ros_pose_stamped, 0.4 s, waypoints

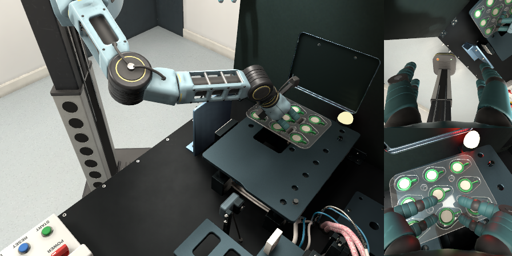R 625 -335 163, 56 26 -79, 42 -91 0, 30, tips 19 -23 109, 19 23 109, -19 25 110, -19 -26 110. L 453 -64 443, 0 0 -100, 0 -100 0, 112, tips 19 66 131, 19 -66 131, -19 -66 131, -19 66 131. Camera 329 -1003 786, 2 72 -70, 100 -3 -1
right_pose: {position: {x: 0.6249, y: -0.3352, z: 0.1634}, orientation: {x: -0.924, y: -0.201, z: -0.318, w: 0.070}}
right_gripper: {position: 0.0297}
right_thumb: {thumb_x: 0.0186, thumb_y: -0.0230, thumb_z: 0.1092}
right_index: {index_x: 0.0186, index_y: 0.0229, index_z: 0.1090}
right_middle: {middle_x: -0.0186, middle_y: 0.0255, middle_z: 0.1097}
right_ring: {ring_x: -0.0186, ring_y: -0.0256, ring_z: 0.1098}
left_pose: {position: {x: 0.4533, y: -0.0636, z: 0.4427}, orientation: {x: -1.000, y: 0.000, z: 0.001, w: 0.001}}
left_gripper: {position: 0.1117}
left_thumb: {thumb_x: 0.0186, thumb_y: 0.0661, thumb_z: 0.1310}
left_index: {index_x: 0.0186, index_y: -0.0661, index_z: 0.1310}
left_middle: {middle_x: -0.0186, middle_y: -0.0661, middle_z: 0.1310}
left_ring: {ring_x: -0.0186, ring_y: 0.0662, ring_z: 0.1310}

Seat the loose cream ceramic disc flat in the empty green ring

right_pose: {position: {x: 0.6172, y: -0.3382, z: 0.2304}, orientation: {x: -0.924, y: -0.202, z: -0.319, w: 0.071}}
right_gripper: {position: 0.0300}
right_thumb: {thumb_x: 0.0186, thumb_y: -0.0231, thumb_z: 0.1092}
right_index: {index_x: 0.0186, index_y: 0.0233, index_z: 0.1089}
right_middle: {middle_x: -0.0186, middle_y: 0.0235, middle_z: 0.1087}
right_ring: {ring_x: -0.0186, ring_y: -0.0237, ring_z: 0.1090}
left_pose: {position: {x: 0.4529, y: -0.0636, z: 0.4429}, orientation: {x: -1.000, y: 0.000, z: 0.001, w: 0.000}}
